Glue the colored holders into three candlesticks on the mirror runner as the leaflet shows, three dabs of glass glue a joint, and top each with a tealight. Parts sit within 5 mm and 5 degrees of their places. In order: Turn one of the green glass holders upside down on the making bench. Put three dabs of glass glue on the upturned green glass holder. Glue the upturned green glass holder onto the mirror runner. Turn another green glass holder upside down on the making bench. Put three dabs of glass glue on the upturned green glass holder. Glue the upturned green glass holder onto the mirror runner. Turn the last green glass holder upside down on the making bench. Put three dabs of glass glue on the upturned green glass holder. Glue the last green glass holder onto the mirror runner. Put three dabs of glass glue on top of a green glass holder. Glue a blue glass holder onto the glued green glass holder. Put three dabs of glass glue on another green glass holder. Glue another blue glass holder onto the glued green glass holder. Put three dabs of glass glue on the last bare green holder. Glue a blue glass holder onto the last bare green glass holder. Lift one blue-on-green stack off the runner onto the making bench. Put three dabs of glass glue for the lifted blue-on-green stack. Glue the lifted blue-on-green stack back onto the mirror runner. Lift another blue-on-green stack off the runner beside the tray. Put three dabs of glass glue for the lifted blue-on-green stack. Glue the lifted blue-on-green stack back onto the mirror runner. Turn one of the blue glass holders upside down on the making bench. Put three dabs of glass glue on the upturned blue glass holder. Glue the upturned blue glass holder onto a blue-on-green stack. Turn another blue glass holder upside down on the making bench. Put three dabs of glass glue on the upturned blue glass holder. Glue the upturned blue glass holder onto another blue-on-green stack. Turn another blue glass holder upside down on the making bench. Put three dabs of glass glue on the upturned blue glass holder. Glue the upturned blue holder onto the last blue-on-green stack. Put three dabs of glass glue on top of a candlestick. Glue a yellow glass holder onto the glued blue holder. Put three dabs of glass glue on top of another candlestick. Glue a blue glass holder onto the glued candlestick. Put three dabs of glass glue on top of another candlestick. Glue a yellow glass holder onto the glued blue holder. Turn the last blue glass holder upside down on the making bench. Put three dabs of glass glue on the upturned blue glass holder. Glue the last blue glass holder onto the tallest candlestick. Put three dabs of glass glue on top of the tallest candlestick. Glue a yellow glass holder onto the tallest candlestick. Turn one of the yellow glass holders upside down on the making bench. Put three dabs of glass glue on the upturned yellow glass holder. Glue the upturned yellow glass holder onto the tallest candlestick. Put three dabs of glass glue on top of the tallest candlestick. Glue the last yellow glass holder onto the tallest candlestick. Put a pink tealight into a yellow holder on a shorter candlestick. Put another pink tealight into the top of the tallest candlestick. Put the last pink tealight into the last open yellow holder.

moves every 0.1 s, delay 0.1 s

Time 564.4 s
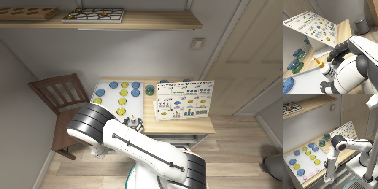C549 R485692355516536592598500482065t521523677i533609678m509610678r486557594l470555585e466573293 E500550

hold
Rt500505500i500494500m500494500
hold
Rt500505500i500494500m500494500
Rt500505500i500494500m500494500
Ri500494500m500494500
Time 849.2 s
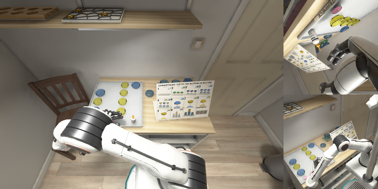C549 R465656337597479511502551586069t521521677i533611678m509611678r486557594l469555584e467570287 E500550

R504501497484501495500t500503500i500499500m500497500r500500499l501500499
R504501496484501495500t500501500m500499500r499500500l501500500
R503501497483500495500t500502500m500499500r499500500
R503502498483499496500t500501500m500501500r500500501
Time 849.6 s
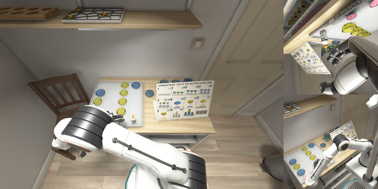C549 R466657336595473516508571570066t521522677i533610678m509609678r486557594l470555584e467570288 E500550

R503503498483499497500r501500500
R503503498484499497500
R503503498483499496500
R503503498483499496500
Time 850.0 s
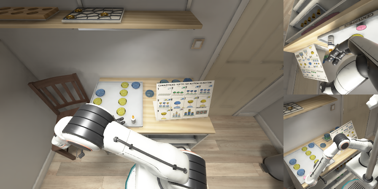C549 R467658336593472525512586550066t521523677i533610678m509610678r486557594l470555584e468568288 E500550

R502503498483498497500
R502503498483498497500
R502503499483498497500
R503504499483497497500
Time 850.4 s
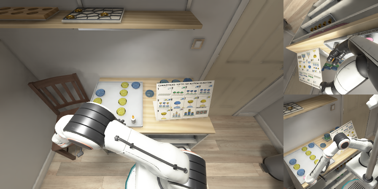C549 R467660336590474535517595526066t521523677i533610678m509610678r486557594l470555584e469568289 E500550

R503505499483496497500
R503506499484496497500
R502506499484496498500
R502506499483496498500
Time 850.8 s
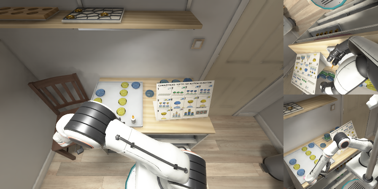C549 R468663336586480547521598502066t521523677i533610678m509610678r486557594l470555584e469567289 E500550

R502505500483495498500
R503505500484495498500
R503506500484495497500
R504508500484494497500
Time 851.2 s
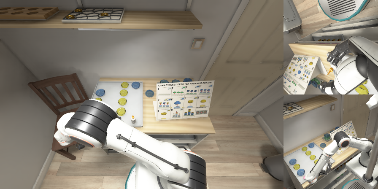C549 R468667336581490557526594479066t521523677i533610678m509610678r486557594l470555584e470566290 E500550

R504508500485493497500
R505507500485493497500
R505508499485492497500
R505508500485492496500
